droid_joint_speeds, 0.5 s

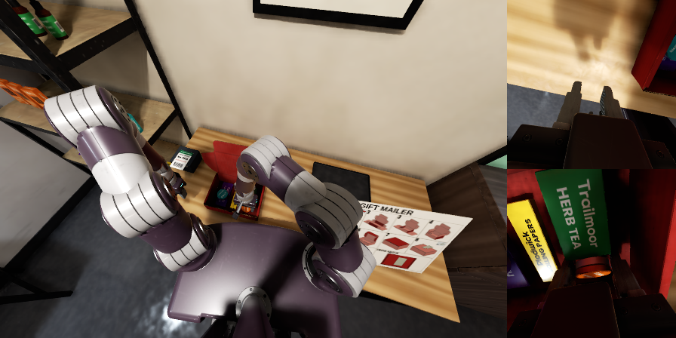R joints -50 37 38 93 1 11 56, 281 77 21, 0 0 -100, -11 -99 0, 51. L joints 40 16 29 123 -1 11 -46, 268 365 128, 0 1 -100, -12 -99 -1, 30. Torso joints 748. Base. Camera 10 11 809, 53 6 -85, 12 -99 0

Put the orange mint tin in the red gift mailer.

[0.01, -0.55, -0.14, 0.35, -0.01, 0.34, 0.00, 0.45, 0.00, 0.00, 0.00, 0.00, 0.00, 0.00, 0.00, 0.68, 0.000, 0.000, 0.000, 0.000]
